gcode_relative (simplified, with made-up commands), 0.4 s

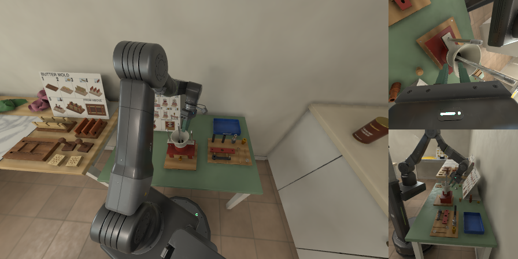R 148 -466 195, 0 51 -86, 0 86 51, 24. Base. Head -61 50. Camera -133 -70 776, 31 -56 -77, -88 -48 0

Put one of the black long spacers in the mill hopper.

G91 G1 X-34.9 Y-39.2 Z0.5 A-6.7 B-0.1 C-3.3 S34.0
